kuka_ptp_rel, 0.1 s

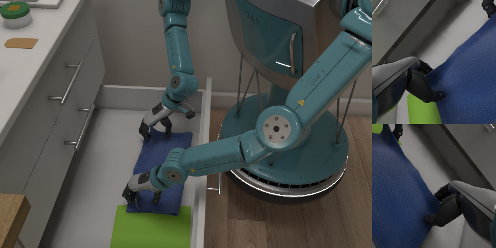R joints 20 37 -58 100 -23 -69 103, 386 -235 315, -5 3 -100, 86 -50 -6, 41, tips 15 19 124, 21 75 126, 4 74 125. L joints 63 -3 -81 40 37 -21 7, 565 -63 314, 0 0 -100, -64 77 0, 41, tips 15 -19 124, 21 -74 125, 4 -75 125. Torso joints 21. Camera 861 479 1227, -45 -54 -71, -76 65 -1

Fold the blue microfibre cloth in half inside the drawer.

R: PTP_REL {A1 -0.04, A2 0.10, A3 0.04, A4 0.27, A5 0.06, A6 -0.15, A7 -0.08}
R: GRIP(40.4)
L: PTP_REL {A1 -0.05, A2 0.47, A3 0.28, A4 1.09, A5 -0.74, A6 -0.62, A7 0.58}
L: GRIP(40.9)
